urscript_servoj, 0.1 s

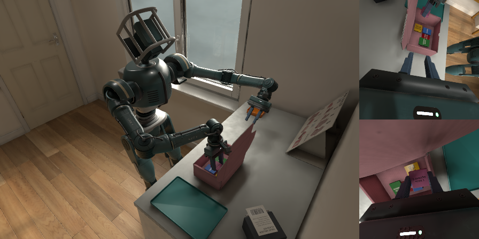R joints 74 20 -77 82 64 -92 66, 537 -71 115, 17 -4 -98, -11 -99 2, 43. L joints 68 43 -52 67 110 -92 -64, 547 219 214, -7 -70 -71, -99 -2 12, 30. Torso joints 454. Base. Camera 905 -724 920, -55 60 -59, 76 65 -4
servoj([1.2896, 0.3412, -1.3497, 1.4398, 1.1244, -1.6027, 1.1572]) # right
rq_move(155) # right
servoj([1.1851, 0.7528, -0.9150, 1.1745, 1.9257, -1.6067, -1.1159]) # left
rq_move(185) # left
set_torso([0.454])
set_base([0.000, 0.000, 0.0000])

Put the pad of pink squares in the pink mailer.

servoj([1.2930, 0.2733, -1.3611, 1.3654, 1.1226, -1.5685, 1.0356]) # right
rq_move(178) # right
servoj([1.1849, 0.7530, -0.9148, 1.1760, 1.9260, -1.6061, -1.1149]) # left
set_base([0.000, 0.000, -0.0002])
